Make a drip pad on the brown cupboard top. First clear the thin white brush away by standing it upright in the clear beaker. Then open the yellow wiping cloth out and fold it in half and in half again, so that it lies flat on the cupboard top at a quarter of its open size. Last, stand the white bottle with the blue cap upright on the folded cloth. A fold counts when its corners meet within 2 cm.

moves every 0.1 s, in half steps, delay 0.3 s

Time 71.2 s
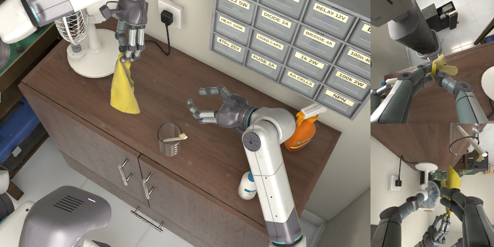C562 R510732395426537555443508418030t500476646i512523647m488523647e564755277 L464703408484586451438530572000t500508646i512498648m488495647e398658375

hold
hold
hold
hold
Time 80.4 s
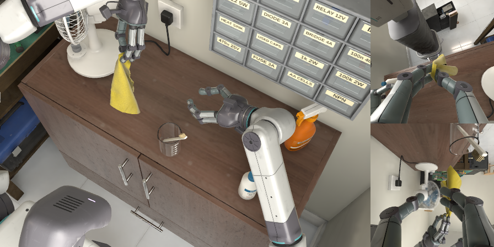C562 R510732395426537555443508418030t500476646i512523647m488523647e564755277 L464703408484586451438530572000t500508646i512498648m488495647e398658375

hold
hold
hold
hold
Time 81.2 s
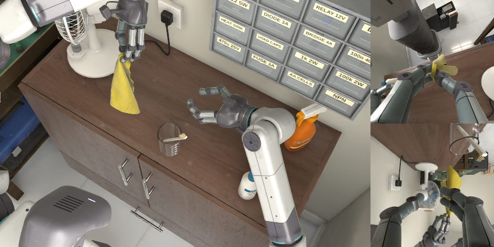C562 R510732395426537555443508418030t500476646i512523647m488523647e564755277 L464703408484586451438530572000t500508646i512498648m488495647e398658375

hold
hold
hold
hold
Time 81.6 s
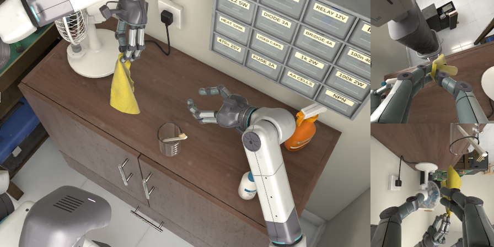C562 R510732395426537555443508418030t500476646i512523647m488523647e564755277 L464703408484586451438530572000t500508646i512498648m488495647e398658375

hold
hold
hold
hold
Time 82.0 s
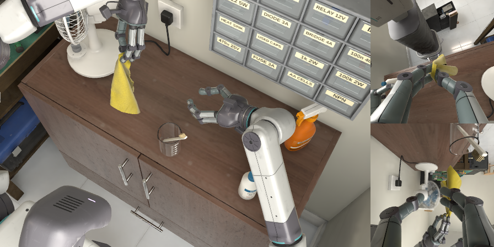C562 R510732395426537555443508418030t500476646i512523647m488523647e564755277 L464703408484586451438530572000t500508646i512498648m488495647e398658375

hold
hold
hold
hold
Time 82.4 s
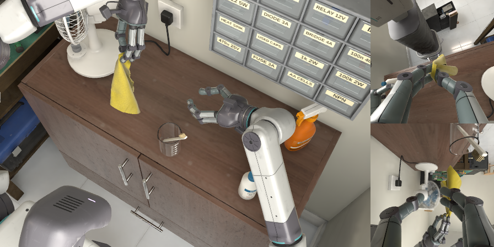C562 R510732395426537555443508418030t500476646i512523647m488523647e564755277 L464703408484586451438530572000t500508646i512498648m488495647e398658375

hold
hold
R483502504502498504500t500499500i500502500m500501500 L500496497500508500500e528492492
R468508509504494511500t500497500i500503500m500503500 L503494497501518498500e539482483
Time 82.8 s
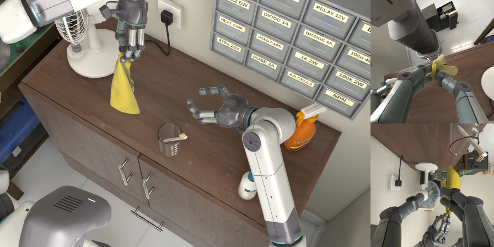C562 R510732395426537555443508418030t500476646i512523647m488523647e564755277 L464703408484586451438530572000t500508646i512498648m488495647e398658375

R455514512504492514500 L505494497503524497500e545480481
R453514515505490515500 L507494498503526497500e545484481
R450514515505490515500 L507494498503526500500e547488483
R449514516504490517500 L505492497503528500500e543490484
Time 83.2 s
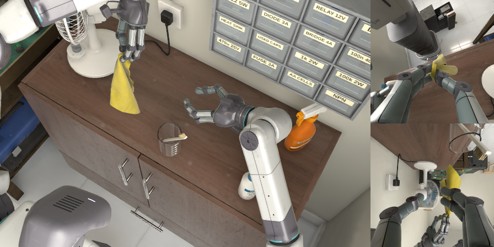C562 R505734396422533554445507417033t500474646i512525647m488525647e560758279 L464703409481586452444531577000t500508646i512498648m488495647e403654372

R449514516504492517500 L505494497503528500500e537494487
R450514515504492517500 L505494497501526498500e532498488
R447514515505490515500 L507494498501526498500
R453514515505490515500 L507494498504526498500
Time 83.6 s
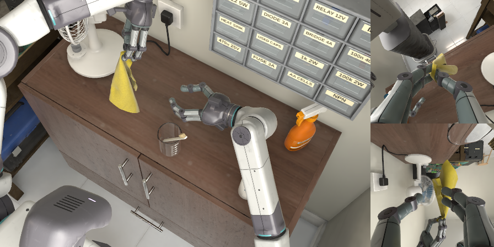C562 R495737400416522549451503413035t500473646i512526647m488526647e553762283 L466702409473587458461530587000t500508646i512498648m488495647e410651368

R457510513504492514500 L505496497504522498500e518502497
R468508509504494511500 L503496497501518498500
R482502503
hold
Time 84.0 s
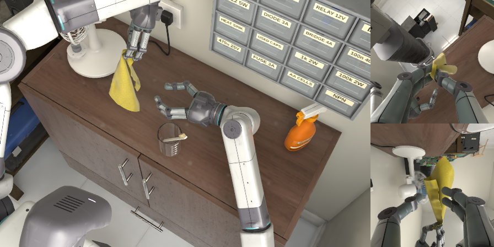C562 R485740403411512544456501410036t500473646i512526647m488526647e546764286 L467702409468588464476529593000t500508646i512498648m488495647e412650367

hold
hold
hold
R500498497
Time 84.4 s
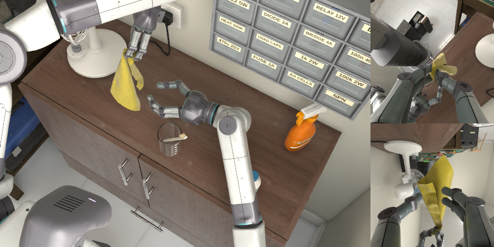C562 R481741405409507541458500409036t500473646i512526647m488526647e543766288 L468702409465588467484529594000t500508646i512498648m488495647e413650366

hold
hold
hold
hold
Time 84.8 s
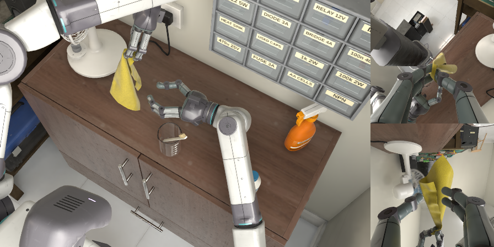C562 R481741405409507542458500409036t500473646i512526647m488526647e543766288 L467702409465588467484529594000t500508646i512498648m488495647e413650366

hold
hold
hold
R489500504500498500500t500498500i500503500m500502500
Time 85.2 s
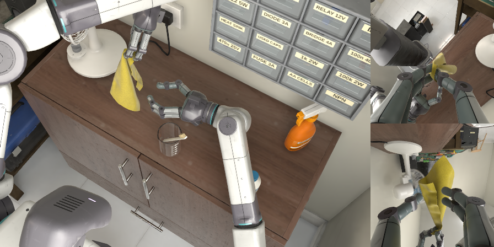C562 R481741405409507542458500409036t500473646i512526647m488526647e543766288 L467702409465588467484529594000t500508646i512498648m488495647e413650366

R480504511500496500500t500492500i500508500m500508500
R474504515500494500500
R475504513500494500500
R475504510
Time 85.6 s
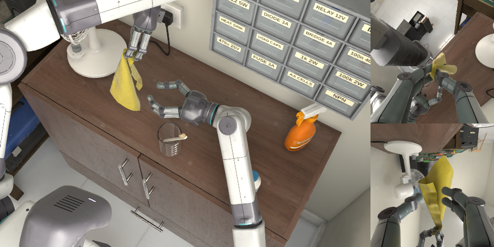C562 R480742405409507541459500409038t500472646i512527647m488527647e541765290 L468702409465588467484529594000t500508646i512498648m488495647e413650366

R475504510500498500500
R477502512500498500500
R478500510
R478498510
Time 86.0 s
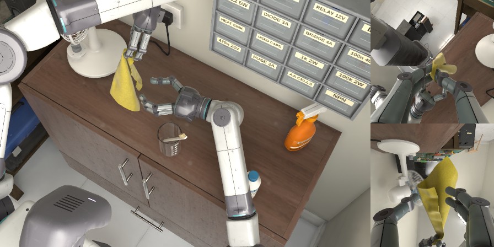C562 R474743408408507537462500407051t500465646i512533647m488534647e537764294 L467702409465588467484529594000t500508646i512498648m488495647e413650366

R480496511e491486516
R480494511
R482494511
R485496511
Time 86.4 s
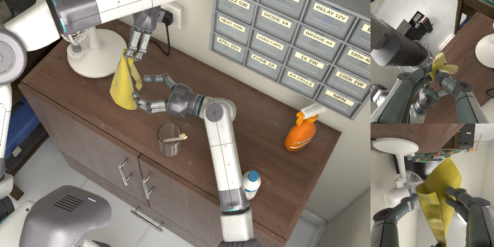C562 R470744411407507537463500407051t500465646i512533647m488534647e535762297 L467702409465588467484529594000t500508646i512498648m488495647e413650366

R487492512
R487490512
R485490511
R492494506
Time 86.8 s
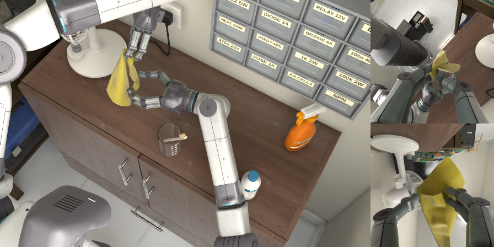C562 R466743414407507537463500407051t500465646i512533647m488534647e533760299 L467702409465588467484529594000t500508646i512498648m488495647e413650366

hold
hold
hold
hold
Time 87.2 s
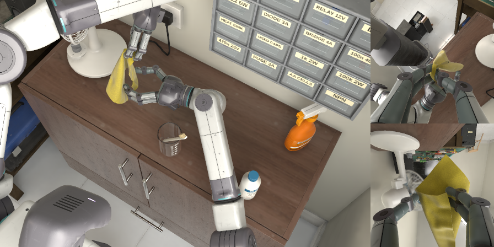C562 R464742417407507537463500407051t500465646i512533647m488534647e531758301 L467702409465588467484529594000t500508646i512498648m488495647e413650366

hold
R503496497
hold
hold
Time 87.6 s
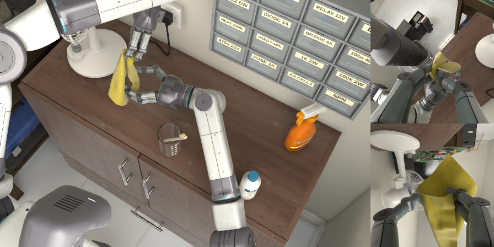C562 R464742417407507537463500407051t500465646i512533647m488534647e531758301 L467702409465588467484529594000t500508646i512498648m488495647e413650366

hold
hold
hold
hold
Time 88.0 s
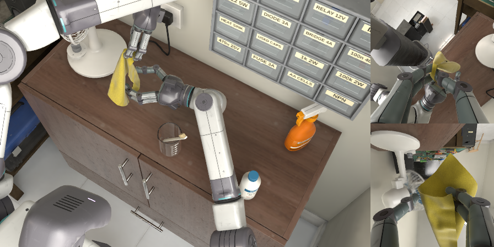C562 R464742417407507537463500407051t500465646i512533647m488534647e531758301 L467702409465588467484529594000t500508646i512498648m488495647e413650366

hold
hold
hold
R506492505
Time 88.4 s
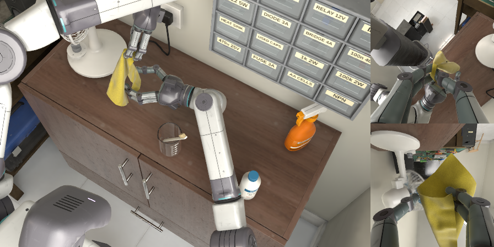C562 R464742417407507537463500407051t500465646i512533647m488534647e531758301 L467702409465588467484529594000t500508646i512498648m488495647e413650366

R512490516
R517488520
R520490520
R521492518
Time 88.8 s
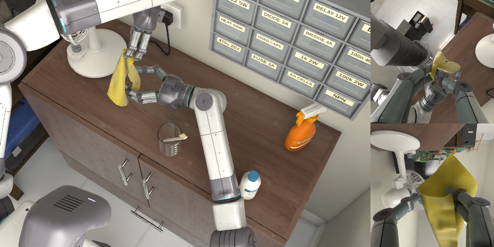C562 R465742418407507537463500407051t500465646i512533647m488534647e531757303 L467702409465588467484529594000t500508646i512498648m488495647e413650366

R521492518
R520494517
R521494516
R513496506
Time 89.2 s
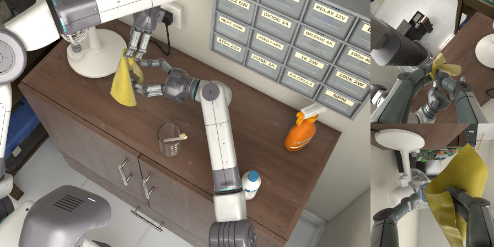C562 R469741423407507537463500407051t500465646i512533647m488534647e530752306 L467702409465588467484529594000t500508646i512498648m488495647e413650366

hold
hold
hold
hold
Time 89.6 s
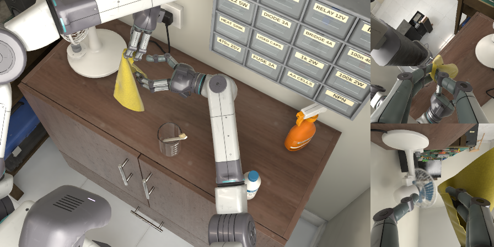C562 R472740426407507537463500407051t500465646i512533647m488534647e530749308 L467702409465588467484529594000t500508646i512498648m488495647e413650366

hold
hold
R500496497
Rt500503500i500497500m500497500
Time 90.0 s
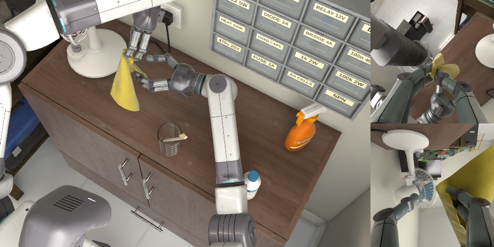C562 R472740426407507537463500407051t500465646i512533647m488534647e530749308 L467702409465588467484529594000t500508646i512498648m488495647e413650366

R500496494t500505500i500495500m500495500
R499496492t500505500i500495500m500495500
R498494490t500505500i500495500m500494500
R497494492t500505500i500495500m500494500
